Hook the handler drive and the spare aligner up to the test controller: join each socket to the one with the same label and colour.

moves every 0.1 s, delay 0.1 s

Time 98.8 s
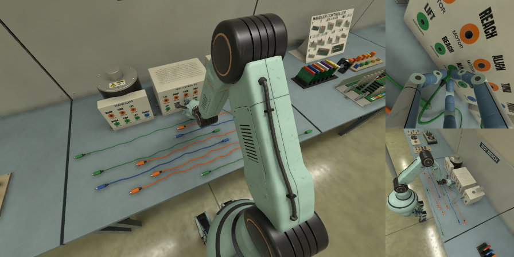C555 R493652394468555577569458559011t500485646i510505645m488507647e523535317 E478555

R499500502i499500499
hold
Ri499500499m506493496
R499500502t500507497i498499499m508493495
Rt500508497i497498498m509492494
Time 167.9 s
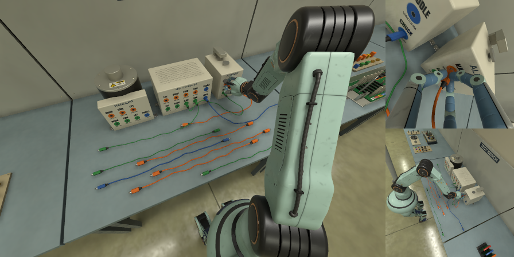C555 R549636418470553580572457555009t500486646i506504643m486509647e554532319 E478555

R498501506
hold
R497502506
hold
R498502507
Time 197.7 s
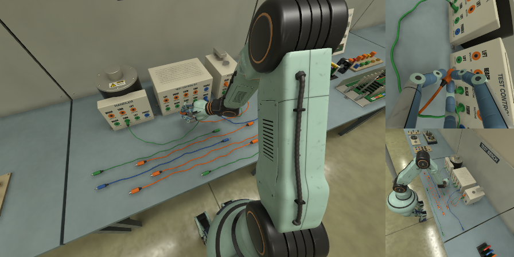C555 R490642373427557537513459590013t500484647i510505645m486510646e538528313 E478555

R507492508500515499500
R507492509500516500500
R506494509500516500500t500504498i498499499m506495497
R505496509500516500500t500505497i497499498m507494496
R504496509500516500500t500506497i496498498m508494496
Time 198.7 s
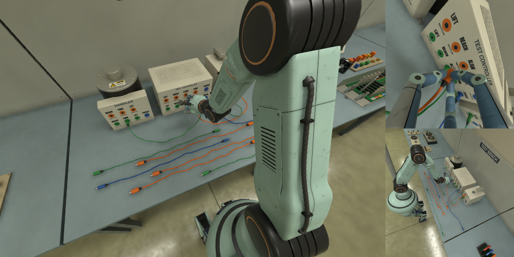C555 R495637385459557571561459568012t500485646i508505644m487510646e531522304 E478555

R498499513501512500500i495497497m510492494
R499499509500509500500t500506497i497498498m508493495
R499499504500505500500t500505498i499500500m506494496
R500500501
Rm506493496
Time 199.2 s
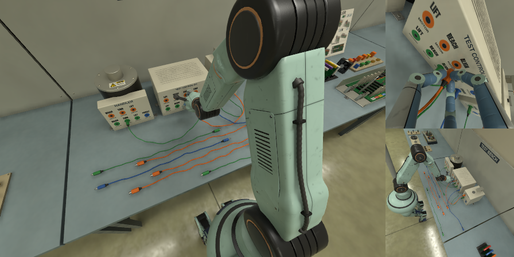C555 R494636390472557577571459557011t500484646i508505644m487510646e527523304 E478555

hold
hold
hold
hold
hold
hold
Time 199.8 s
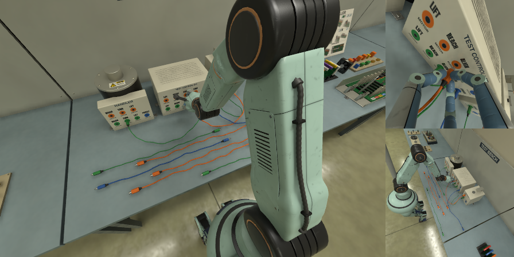C555 R494636390472557577571459557012t500484646i508505644m487509646e527523304 E478555

hold
hold
Ri500499500
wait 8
R500500501501499500500
R499499503502499501500
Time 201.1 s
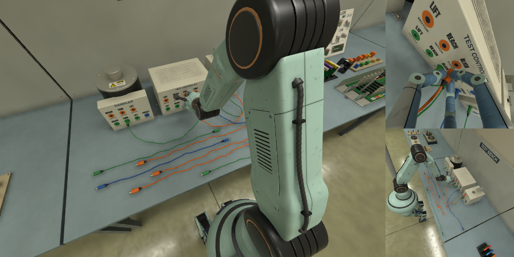C555 R494636390471557577571459557012t500484646i508504644m487509646e527523304 E478555

R499499504502499501500
R499499504502498501500m506492496
hold
hold
hold
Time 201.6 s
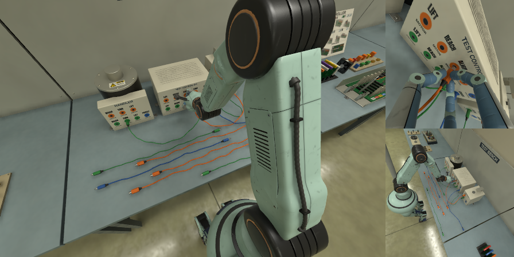C555 R494636391469554578571458557012t500484646i508504644m487509646e527524306 E478555

hold
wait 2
R500500501
Ri501500500
R499500502
R499500502
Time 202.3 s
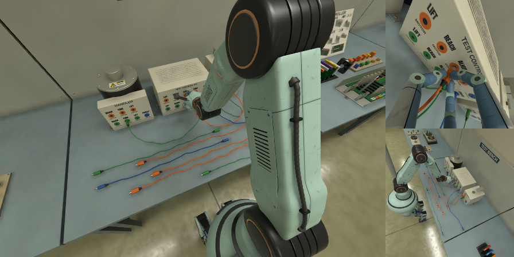C555 R494636392469554578571458557012t500484646i508504644m487509646e527524306 E478555

R499500502
R499500502t500504498i503502501m504494497
Ri500501500
R499499501
hold
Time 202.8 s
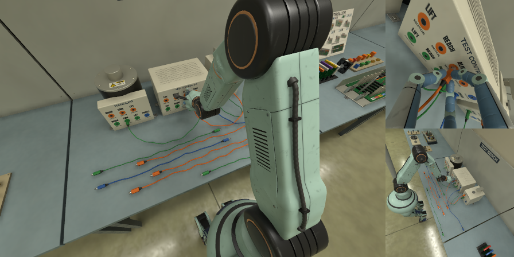C555 R493636393469554578571458557013t500484646i510505644m486509646e527525306 E478555

Rm505495497
Rt500505498i498499499m506494497
Rt500506498i497498499m507493496
Rt500507497i496498498m508493495
Ri496498498m509492495
Rt500508496i496497497m510492494
hold
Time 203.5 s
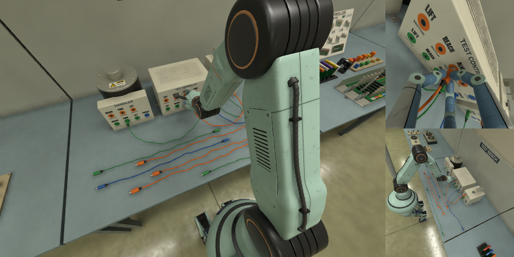C555 R493635393469554578571458557011t500484646i508504644m486509646e527524306 E478555

hold
R500501500m511492494
R501501499
R501502499t500506497i498499499m509493495
Rt500505498i500501500m507493496
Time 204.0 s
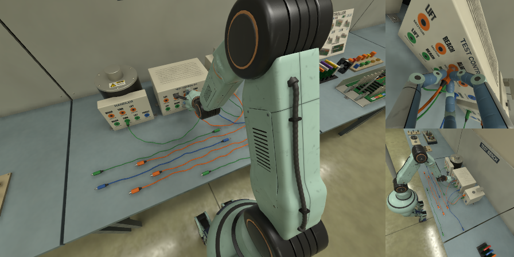C555 R493636393469554578571458557010t500485646i507504643m487509646e527525306 E478555

R500501501i500501501
hold
R500500501
R499500501
R499500502
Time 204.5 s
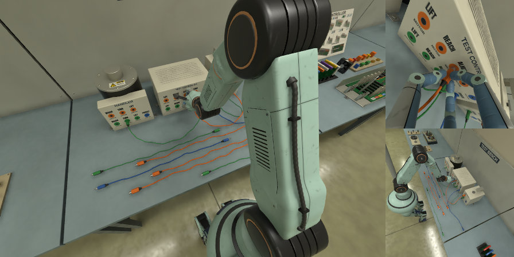C555 R493636393469554578571458557011t500484646i508505644m487509646e527525307 E478555

R499500502t500504499i501500500m506495497
Rt500505498i500500499m507494496
Rt500506498i498499499m508493496
Rt500507497i497498498m509493495
Rt500508496i496498498m510492494
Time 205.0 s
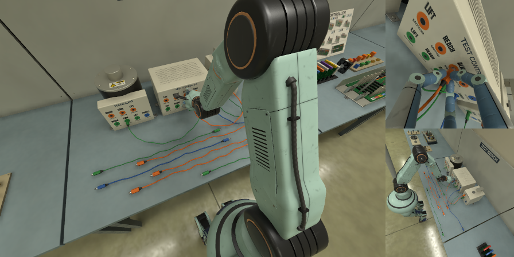C555 R493636393469554578571458557011t500484646i507504643m487509646e527525307 E478555

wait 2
Rt500508496i496497497m511491493
Rt500509496i495496497m512491493
R499500501
R499500502
R498500503t500510495i494496496m513490492
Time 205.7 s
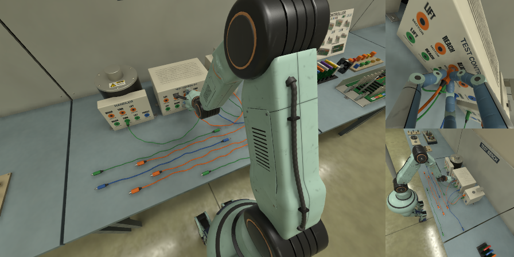C555 R493636393469554578571458557010t500484646i507504643m487509646e527525307 E478555

R498501504t500512494i492495495m515489491
Rt500513494i491494494m517489490
R499501503t500514493i490493493m518488489
R499500503
R499500504
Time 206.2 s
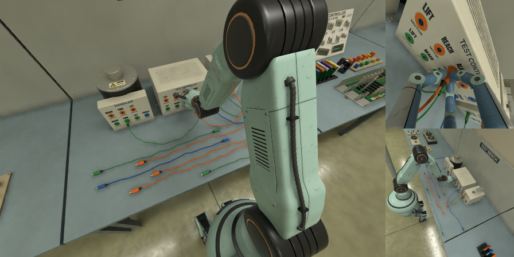C555 R492636394469554578571458557010t500485646i506504643m487508646e526525307 E478555

R498501505
R498501505
R498501505
R498501506
R497501506
